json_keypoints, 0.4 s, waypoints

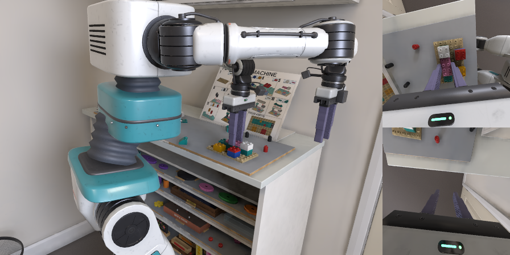R 586 -239 103, 0 0 -100, 97 24 0, 44. L 388 -42 51, 0 0 -100, -97 -25 0, 31. Base. Camera -243 -771 395, 50 81 -30, 86 -51 5
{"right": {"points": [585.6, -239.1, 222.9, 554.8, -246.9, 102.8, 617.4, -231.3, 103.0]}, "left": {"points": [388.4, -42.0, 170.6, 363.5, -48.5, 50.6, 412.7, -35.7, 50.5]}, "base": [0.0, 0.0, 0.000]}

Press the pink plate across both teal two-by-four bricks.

{"right": {"points": [585.8, -239.2, 223.0, 554.9, -247.0, 102.9, 617.5, -231.4, 103.1]}, "left": {"points": [388.6, -42.4, 158.5, 378.3, -44.7, 38.5, 397.9, -39.7, 38.5]}}
